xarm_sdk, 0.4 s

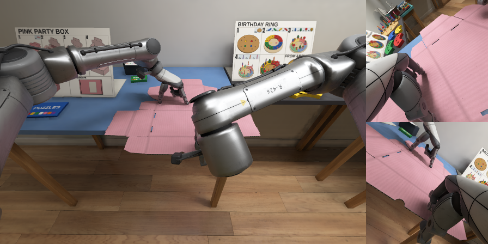R 452 -56 808, 18 0 -98, 98 0 18, 3, tips 15 22 122, 21 36 82, 7 47 81, -11 43 71. L 715 41 814, 0 0 -100, 0 100 0, 74, tips 9 11 133, 16 -112 134, 7 -47 81, -11 -43 72. Base. Head 0 41. Camera 138 0 1206, 75 0 -66, 0 -100 0
right.set_servo_cartesian([452.1, -55.9, 808.1, 169.7, -0.1, 90.1])
right.set_gripper_position(24)
right.move_thumb(15.0, 22.4, 122.3)
right.move_index(20.6, 36.2, 82.1)
right.move_middle(6.6, 46.9, 80.7)
right.move_ring(-11.2, 43.3, 71.4)
left.set_servo_cartesian([715.0, 41.4, 814.1, -179.9, 0.1, -179.9])
left.set_gripper_position(609)
left.move_thumb(8.7, 10.7, 132.5)
left.move_index(16.2, -112.3, 134.1)
left.move_middle(6.9, -47.3, 80.6)
left.move_ring(-11.0, -43.0, 71.9)
base.move(0.0, 0.0, 0.0)
head.move(-0.1, 41.3)

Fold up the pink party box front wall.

right.set_servo_cartesian([458.2, -56.8, 785.1, 169.2, -0.1, 90.1])
right.move_thumb(14.8, 21.8, 122.3)
right.move_index(20.5, 36.0, 82.4)
right.move_middle(6.6, 47.2, 80.2)
left.set_servo_cartesian([714.9, 41.4, 809.8, -180.0, -0.1, -179.9])
left.set_gripper_position(586)
left.move_thumb(8.7, 9.1, 132.7)
left.move_index(17.0, -114.9, 133.0)
left.move_middle(7.1, -47.1, 81.3)
left.move_ring(-11.0, -43.1, 72.0)
base.move(-0.1, 0.0, 0.0)
